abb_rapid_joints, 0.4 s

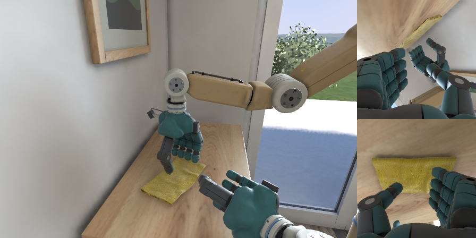R joints 50 0 55 5 -102 126, 634 -120 1028, -1 -1 -100, -37 -93 2, 68, tips 0 -49 180, 43 46 183, 14 46 183, -14 46 183, -43 46 183. L joints -6 -4 101 69 -59 158, 497 22 1053, 57 -79 -21, 73 39 56, 49, tips 0 39 180, 43 -36 184, 14 -36 184, -14 -36 184, -43 -36 184. Torso joints 726. Camera 506 472 1423, 19 -91 -38, -98 -20 0
T_ROB_R: MoveAbsJ [49.9,-0.4,54.7,4.9,-102.5,126.2], vmax, fine, tool0;
T_ROB_R: g_MoveTo 68.4;
T_ROB_R: Set_thumb [0.0,-48.5,180.0];
T_ROB_R: Set_index [42.7,45.6,183.2];
T_ROB_R: Set_middle [14.2,45.7,183.2];
T_ROB_R: Set_ring [-14.2,45.7,183.2];
T_ROB_R: Set_little [-42.7,45.6,183.2];
T_ROB_L: MoveAbsJ [-6.4,-3.9,100.7,69.4,-58.7,157.9], vmax, fine, tool0;
T_ROB_L: g_MoveTo 49.3;
T_ROB_L: Set_thumb [0.0,39.1,180.5];
T_ROB_L: Set_index [42.7,-36.0,183.8];
T_ROB_L: Set_middle [14.2,-36.0,183.8];
T_ROB_L: Set_ring [-14.2,-36.0,183.8];
T_ROB_L: Set_little [-42.7,-36.0,183.8];
Set_torso [726.1];

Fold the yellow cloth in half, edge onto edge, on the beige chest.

T_ROB_R: MoveAbsJ [50.0,-0.5,46.2,5.3,-93.4,123.9], vmax, fine, tool0;
T_ROB_R: g_MoveTo 68.6;
T_ROB_R: Set_thumb [0.0,-49.1,180.0];
T_ROB_R: Set_index [42.7,45.1,183.2];
T_ROB_R: Set_middle [14.2,45.1,183.2];
T_ROB_R: Set_ring [-14.2,45.1,183.2];
T_ROB_R: Set_little [-42.7,45.1,183.2];
T_ROB_L: MoveAbsJ [-6.4,-3.9,100.7,69.4,-58.7,157.8], vmax, fine, tool0;
T_ROB_L: g_MoveTo 49.7;
T_ROB_L: Set_thumb [0.0,39.8,180.5];
T_ROB_L: Set_index [42.7,-36.2,183.7];
T_ROB_L: Set_middle [14.2,-36.2,183.7];
T_ROB_L: Set_ring [-14.2,-36.2,183.7];
T_ROB_L: Set_little [-42.7,-36.2,183.7];
